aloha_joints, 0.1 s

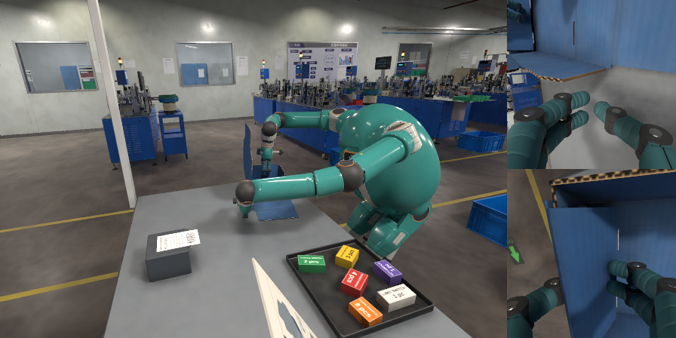R joints 102 58 -67 108 81 -103 -16, 503 -174 849, 8 -22 -97, 5 97 -22, 29, tips 0 -22 144, 12 24 145, -12 23 145. L joints 94 53 -66 50 138 -74 -88, 649 141 832, -4 -80 -60, 3 60 -80, 4, tips 0 11 146, 12 -10 147, -12 -10 147. Torso joints 379. Base. Camera 752 1057 1304, -15 -93 -33, -99 17 -3
[1.639, 0.921, -1.151, 0.866, 2.408, -1.287, -1.533, 0.03, 0.000, 0.011, 0.146, 0.012, -0.010, 0.147, -0.012, -0.010, 0.147, 1.781, 1.007, -1.164, 1.880, 1.407, -1.795, -0.279, 0.23, 0.000, -0.022, 0.144, 0.012, 0.024, 0.145, -0.012, 0.023, 0.145, 0.379, 0.000, 0.000, 0.000]

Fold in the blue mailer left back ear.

[1.637, 0.922, -1.149, 0.868, 2.410, -1.285, -1.529, 0.04, 0.000, 0.011, 0.145, 0.012, -0.010, 0.147, -0.012, -0.010, 0.147, 1.783, 1.002, -1.168, 1.878, 1.404, -1.801, -0.278, 0.11, 0.000, 0.000, 0.135, 0.012, 0.008, 0.140, -0.012, 0.007, 0.141, 0.379, 0.000, 0.000, 0.000]
